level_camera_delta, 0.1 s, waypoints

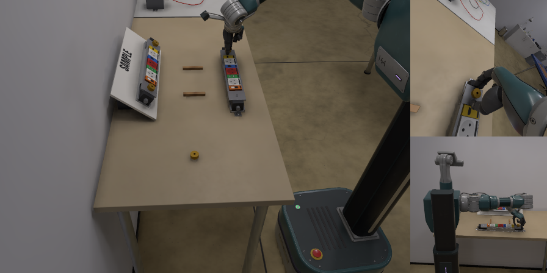R 104 686 1202, 1 100 0, 11 0 99, 36, tips 15 21 124, 24 72 125, 7 72 125, -10 41 66, -21 39 60. Base. Camera 744, 1 70 71, 100 -2 0

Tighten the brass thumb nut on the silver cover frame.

R501501500500469500501t500500500m500500500r500500500l501500499 B500500500
